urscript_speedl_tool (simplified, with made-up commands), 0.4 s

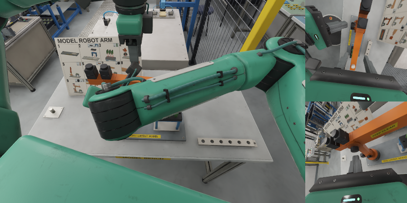R -135 334 274, -35 64 68, 87 50 -2, 0. L -45 238 337, 0 100 0, 3 0 100, 50. Base. Head 17 52. Camera 624, 0 79 61, 100 0 0

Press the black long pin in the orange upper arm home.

right: speedl(in_tool([0.023, 0.003, 0.020, 0.01, 0.00, 0.01]), a=5)
right: rq_move(255)
left: speedl(in_tool([0.000, 0.000, 0.000, 0.00, 0.00, 0.00]), a=5)
left: rq_move(140)
set_base([0.000, 0.000, 0.000])
set_head([0.00, 0.00])
